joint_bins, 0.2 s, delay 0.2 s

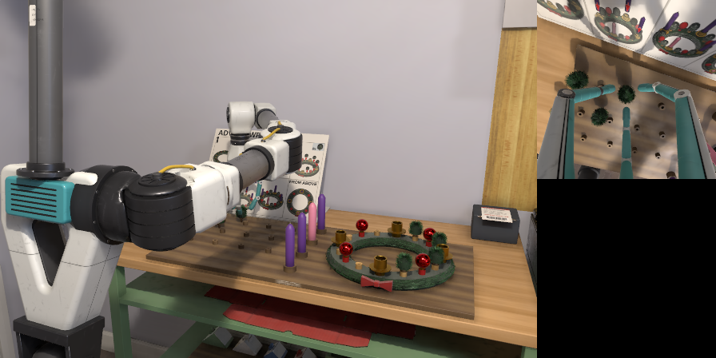R joints 104 14 -87 49 -89 96 -43, 714 -27 910, 0 1 -100, -19 -98 -1, 50, tips 0 -31 199, 28 16 200, -27 16 200. Torso joints 238. Base. Camera -540 -656 1371, 89 38 -25, 39 -92 -1

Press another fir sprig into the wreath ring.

128 128 128 128 128 128 128 74 128 128 128 128 128 128 128 128 128 128 128 128 128
